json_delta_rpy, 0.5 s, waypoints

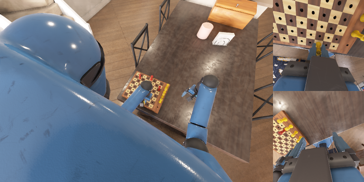R 531 -11 206, 0 0 -100, 0 -100 0, 94. L 364 239 66, -1 0 -100, 29 -96 0, 19. Camera 75 44 911, 32 31 -89, 69 -72 0

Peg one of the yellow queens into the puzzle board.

{"right": {"position": {"x": 0.1, "y": 0.1, "z": -0.1}}, "left": {"position": {"x": -0.2, "y": -0.6, "z": -7.2}, "rotation": {"roll": 0.0, "pitch": -0.1, "yaw": 0.0}, "grip": 0.00}}
